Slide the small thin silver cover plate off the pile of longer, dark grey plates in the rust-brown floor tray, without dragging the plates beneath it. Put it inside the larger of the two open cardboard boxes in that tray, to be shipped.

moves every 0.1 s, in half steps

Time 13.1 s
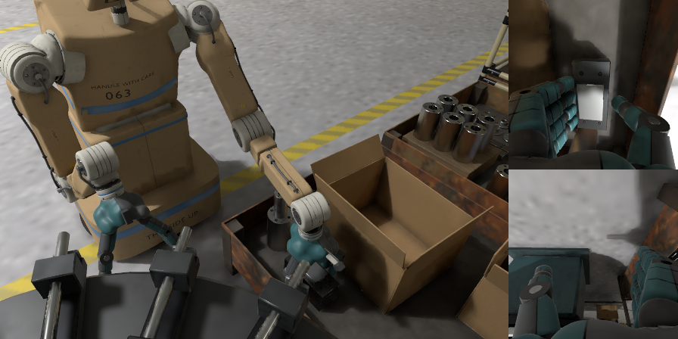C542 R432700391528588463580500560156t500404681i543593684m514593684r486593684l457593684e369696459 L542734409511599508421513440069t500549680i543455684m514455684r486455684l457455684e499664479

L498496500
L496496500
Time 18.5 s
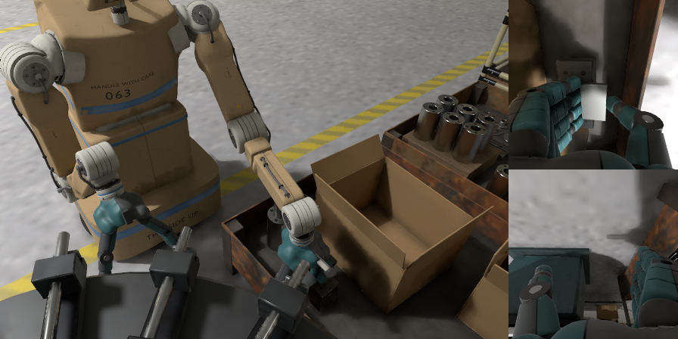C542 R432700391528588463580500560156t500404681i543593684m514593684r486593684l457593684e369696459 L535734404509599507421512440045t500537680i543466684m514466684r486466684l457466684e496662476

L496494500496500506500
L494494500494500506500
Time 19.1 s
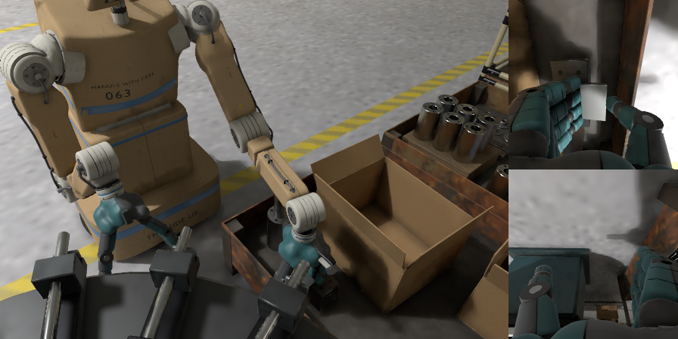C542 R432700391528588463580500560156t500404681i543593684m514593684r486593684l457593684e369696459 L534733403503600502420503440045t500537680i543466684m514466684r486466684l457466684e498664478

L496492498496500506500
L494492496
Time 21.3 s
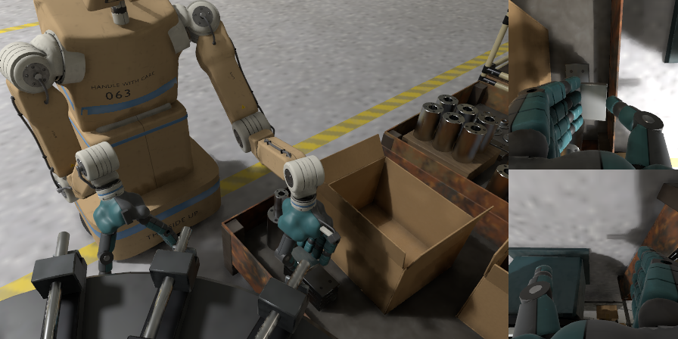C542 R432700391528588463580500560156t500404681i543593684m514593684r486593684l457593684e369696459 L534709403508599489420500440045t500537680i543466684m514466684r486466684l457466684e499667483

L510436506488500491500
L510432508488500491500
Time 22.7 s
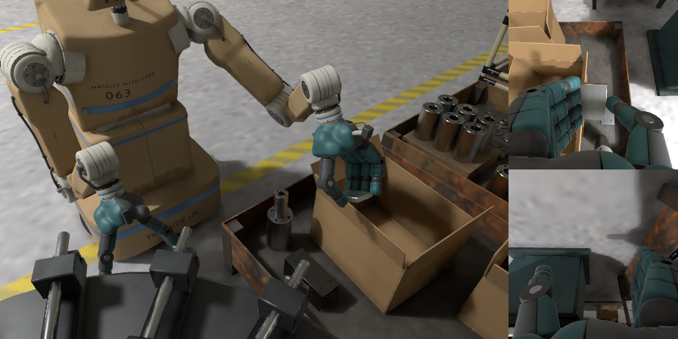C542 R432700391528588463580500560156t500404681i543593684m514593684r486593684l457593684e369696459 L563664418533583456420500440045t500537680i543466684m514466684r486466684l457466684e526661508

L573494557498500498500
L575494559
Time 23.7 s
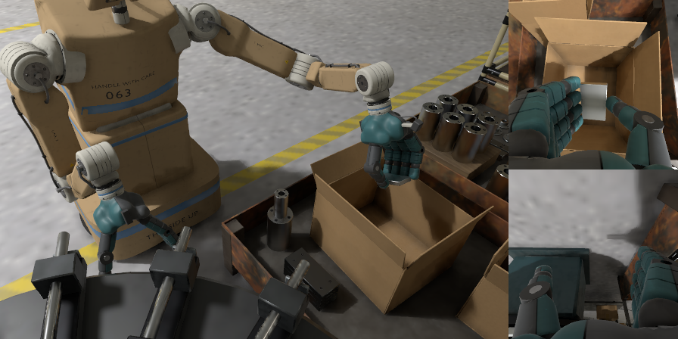C542 R432700391528588463580500560156t500404681i543593684m514593684r486593684l457593684e368696458 L596679445527590465420501440045t500537680i543466684m514466684r486466684l457466684e540646537

L501580514523498511500
L499580512523498511500
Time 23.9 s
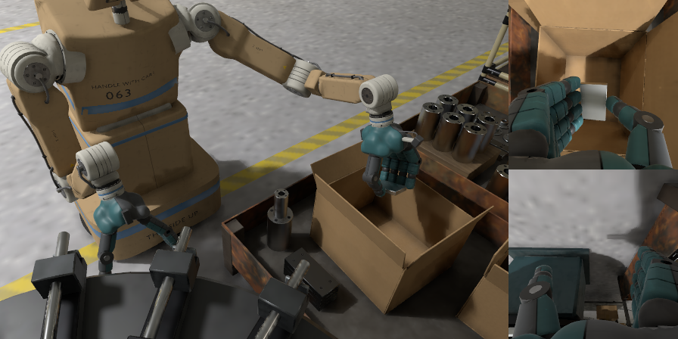C542 R432700391528588463580500560156t500404681i543593684m514593684r486593684l457593684e369696458 L596688447523594473421502439045t500537680i543466684m514466684r486466684l457466684e539650532

L498574508520498509500
L498570508518498509500
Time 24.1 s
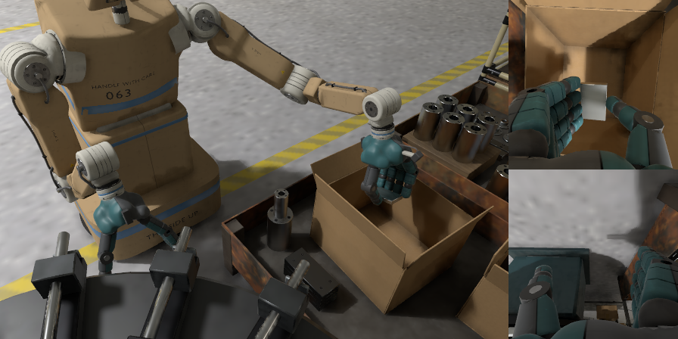C542 R432700391528588463580500560156t500404681i543593684m514593684r486593684l457593684e369696458 L596697448519596480421503439045t500537680i543466684m514466684r486466684l457466684e537652527

L498568508516500509500
L496566506516500507500
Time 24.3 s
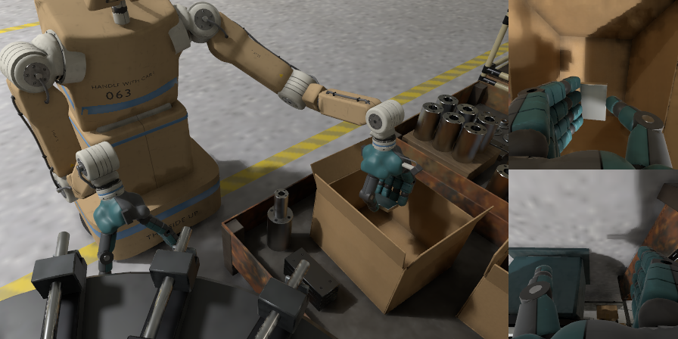C542 R432700391528588463580500560156t500404681i543593684m514593684r486593684l457593684e369696458 L596706449515598487420504440045t500537680i543466684m514466684r486466684l457466684e535654522

L496560504514498505500
L496554504512498503500
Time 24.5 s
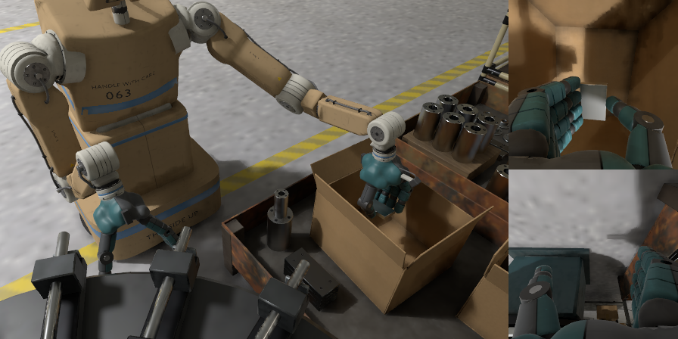C542 R432700391528588463580500560156t500404681i543593684m514593684r486593684l457593684e369696458 L596713449512599492421505439045t500537680i543466684m514466684r486466684l457466684e533655517

L494550506510500504500
L492552506508500504500
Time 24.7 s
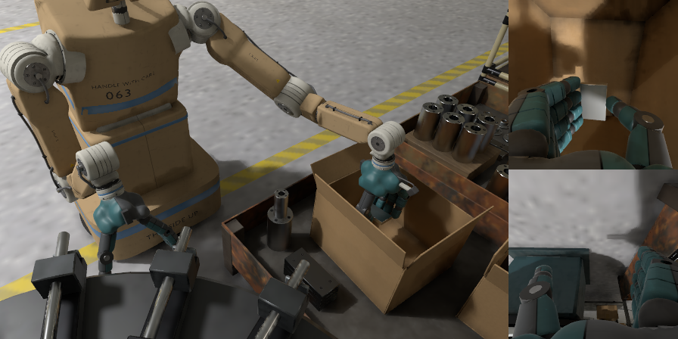C542 R432700391528588463580500560156t500404681i543593684m514593684r486593684l457593684e369696458 L595719450510599496420505440045t500537680i543466684m514466684r486466684l457466684e532656514

L492548504508500504500
L490546504508500504500
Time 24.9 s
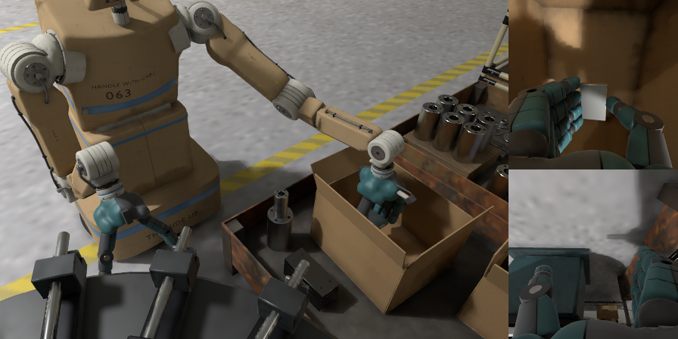C542 R432700391528588463580500560156t500404681i543593684m514593684r486593684l457593684e369696458 L595726450508600499420506440045t500537680i543466684m514466684r486466684l457466684e530656511

L492544504506500502500
L490542504504500502500
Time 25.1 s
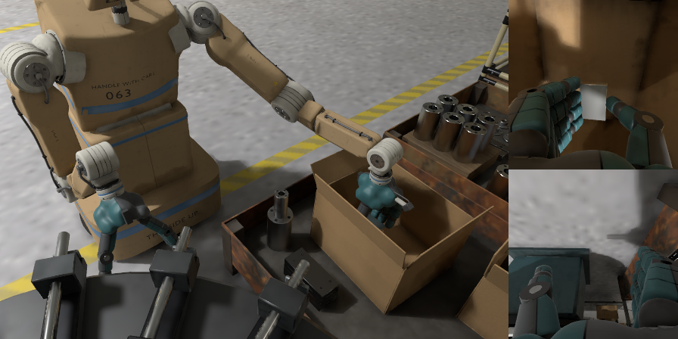C542 R432700391528588463580500560156t500404681i543593684m514593684r486593684l457593684e369696458 L594731451507600501420506440045t500537680i543466684m514466684r486466684l457466684e529656508

L490538506504500502500
L490530504
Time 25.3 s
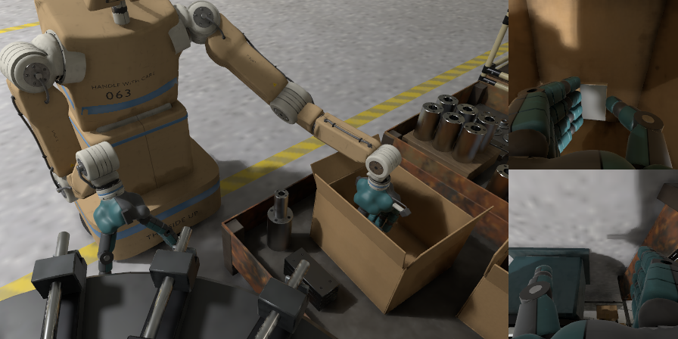C542 R432700391528588463580500560156t500404681i543593684m514593684r486593684l457593684e369696458 L593736451505600503420506440045t500537680i543466684m514466684r486466684l457466684e529656505

L492514504502500500500
L496500504
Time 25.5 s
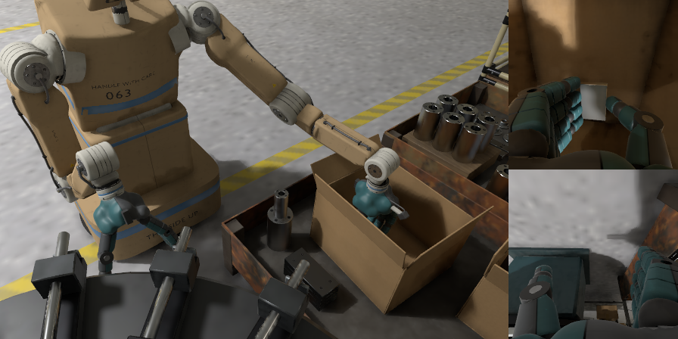C542 R432700391528588463580500560156t500404681i543593684m514593684r486593684l457593684e369696458 L593738451505600503420506440045t500537680i543466684m514466684r486466684l457466684e528656504

hold
hold
L496494502
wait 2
L496492500
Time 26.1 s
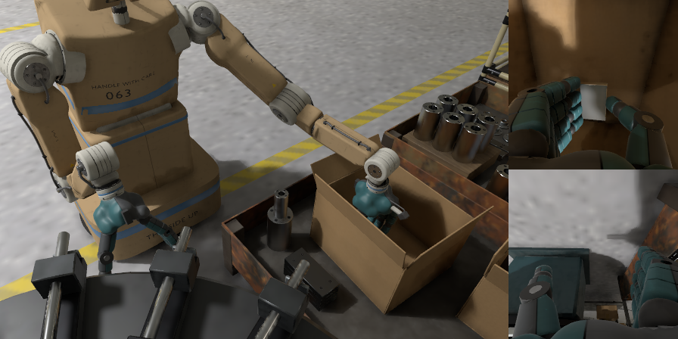C542 R432700391528588463580500560156t500404681i543593684m514593684r486593684l457593684e369696458 L593738451506600503420506440045t500537680i543466684m514466684r486466684l457466684e528656504

hold
hold
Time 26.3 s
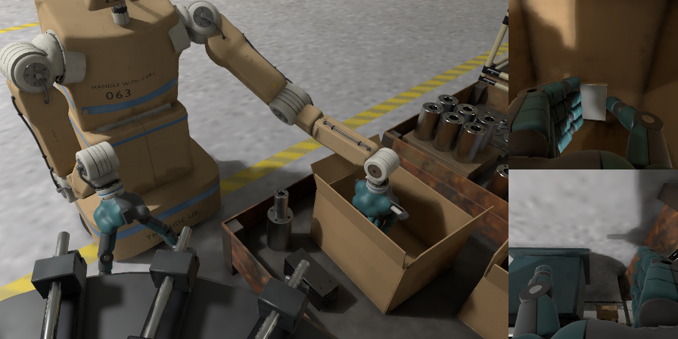C542 R432700391528588463580500560156t500404681i543593684m514593684r486593684l457593684e369696458 L592738451506600503420506440045t500537680i543466684m514466684r486466684l457466684e528656504

hold
L496496502
L496500502
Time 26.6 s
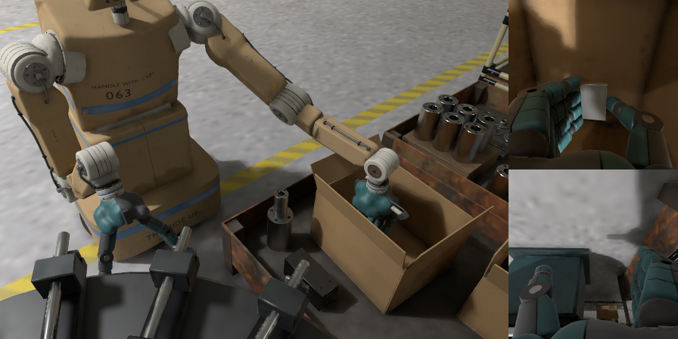C542 R432700391528588463580500560156t500404681i543593684m514593684r486593684l457593684e369696458 L592738451506600503420506440045t500537680i543466684m514466684r486466684l457466684e528656504

L494504504
L494504504
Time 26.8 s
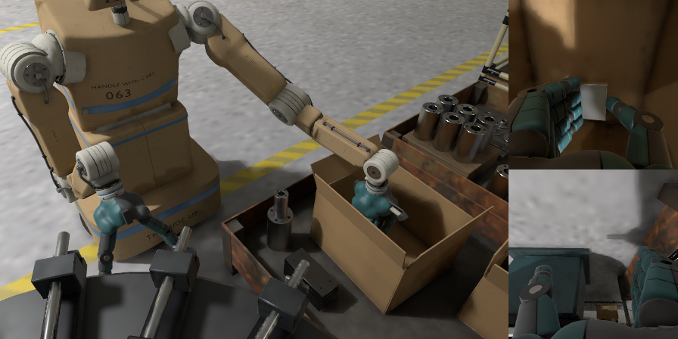C542 R432700391528588463580500560156t500404681i543593684m514593684r486593684l457593684e369696458 L592739452505600503420506440045t500537680i543466684m514466684r486466684l457466684e528656504

L496504504
L496504504
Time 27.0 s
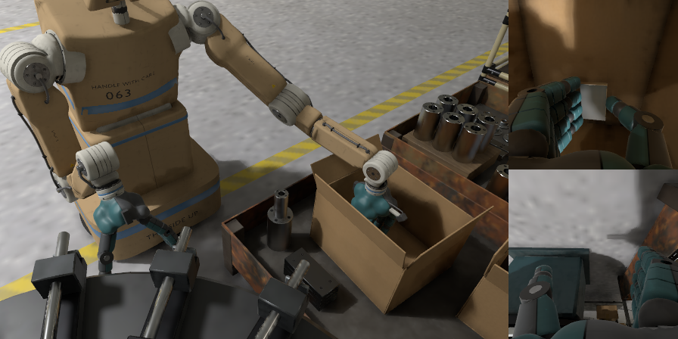C542 R432700391528588463580500560156t500404681i543593684m514593684r486593684l457593684e369696458 L592740452505600503420506440045t500537680i543466684m514466684r486466684l457466684e527656504

L496504502
L496504502
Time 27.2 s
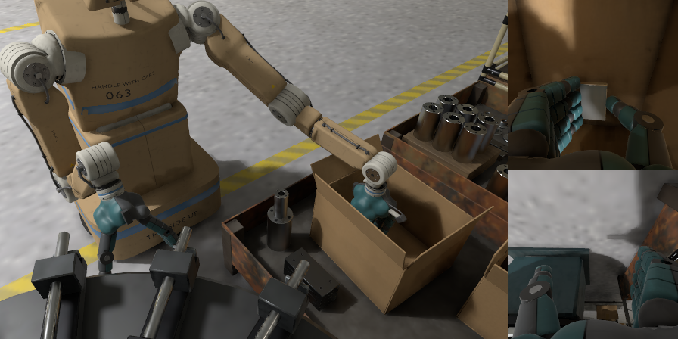C542 R432700391528588463580500560156t500404681i543593684m514593684r486593684l457593684e369696458 L592742452505600503420506440045t500537680i543466684m514466684r486466684l457466684e527656503

L496504502
L494502504
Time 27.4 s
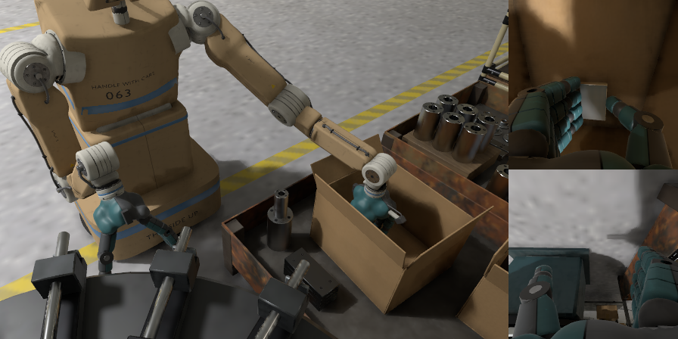C542 R432700391528588463580500560156t500404681i543593684m514593684r486593684l457593684e369696458 L592743452505600503420506440045t500537680i543466684m514466684r486466684l457466684e527656503

L494502504
L496504504
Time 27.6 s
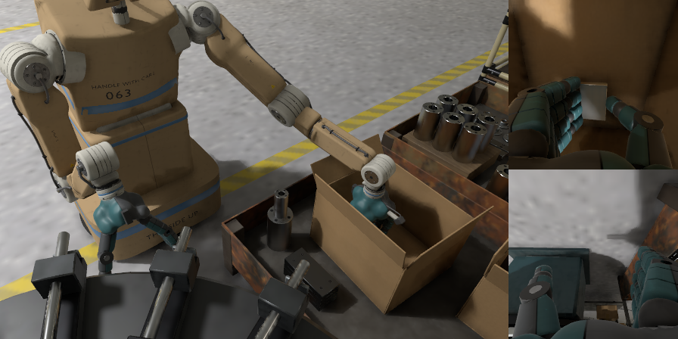C542 R432700391528588463580500560156t500404681i543593684m514593684r486593684l457593684e369696458 L592744452505600503420506440045t500537680i543466684m514466684r486466684l457466684e527657503

L496504504
L494502504
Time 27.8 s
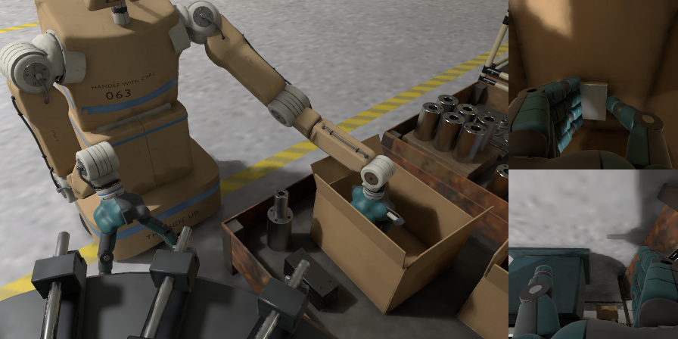C542 R432700391528588463580500560156t500404681i543593684m514593684r486593684l457593684e369696458 L592745452505600503420506440045t500537680i543466684m514466684r486466684l457466684e527656502

L494502504
L494504504e499492478
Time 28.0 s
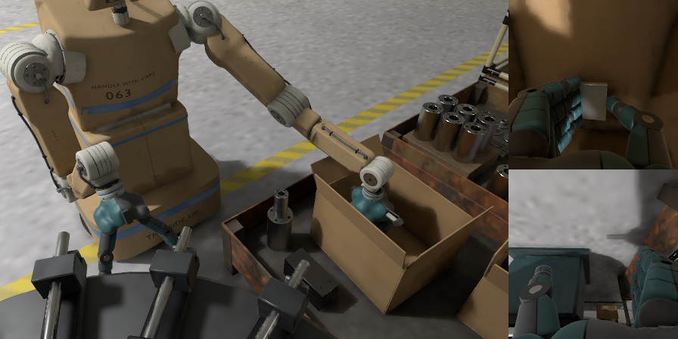C542 R432700391528588463580500560156t500404681i543593684m514593684r486593684l457593684e369696458 L591747453505600503420506440045t500537680i543466684m514466684r486466684l457466684e526657502

L494504504
L494504502500500500500
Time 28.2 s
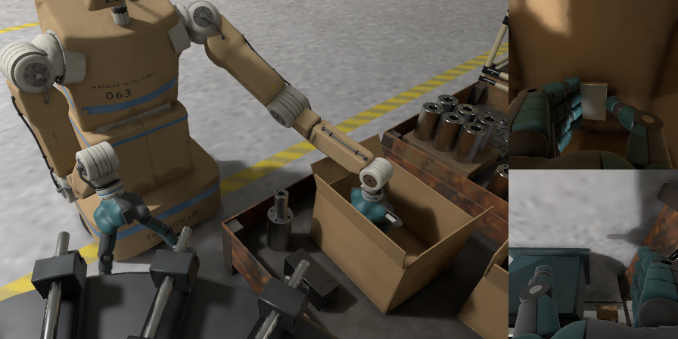C542 R432700391528588463580500560156t500404681i543593684m514593684r486593684l457593684e369696458 L591748453505600503420506440045t500537680i543466684m514466684r486466684l457466684e526657502

L494502504
L494500504e499492482
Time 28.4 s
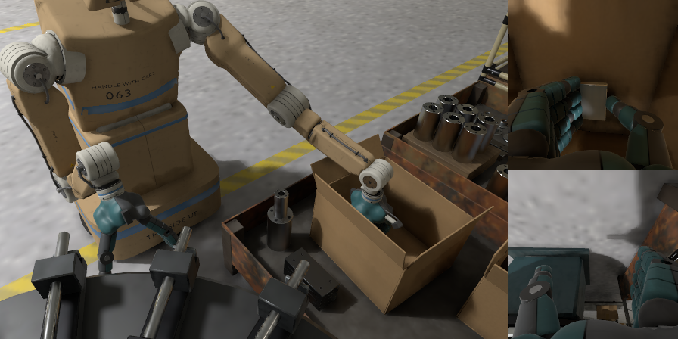C542 R432700391528588463580500560156t500404681i543593684m514593684r486593684l457593684e369696458 L591749453505600504420506440045t500537680i543466684m514466684r486466684l457466684e526656500

L494500506
L494498504
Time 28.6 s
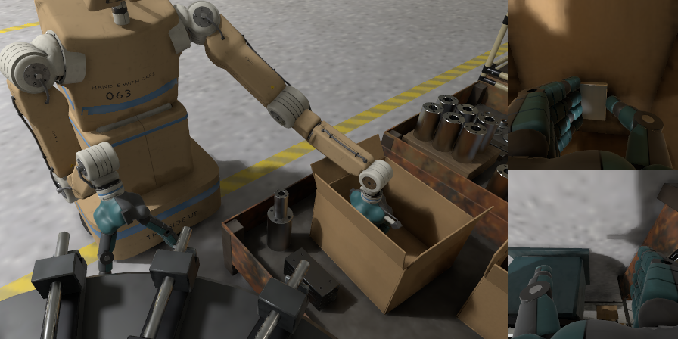C542 R432700391528588463580500560156t500404681i543593684m514593684r486593684l457593684e369696458 L591750453505600504420506440045t500537680i543466684m514466684r486466684l457466684e526656500

L496496502
L496496504t500488497
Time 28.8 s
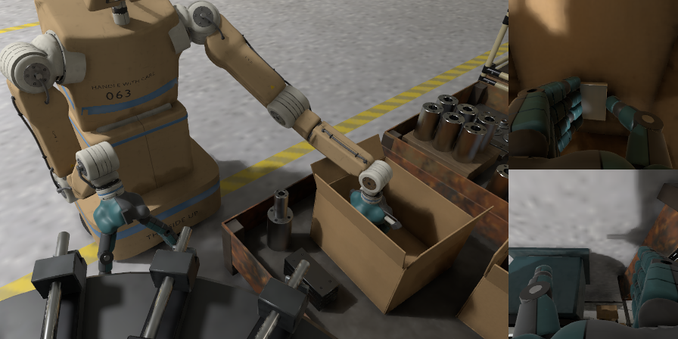C542 R432700391528588463580500560156t500404681i543593684m514593684r486593684l457593684e369696458 L591750453505600503420506440045t500537680i543466684m514466684r486466684l457466684e526656500

L494496504
hold
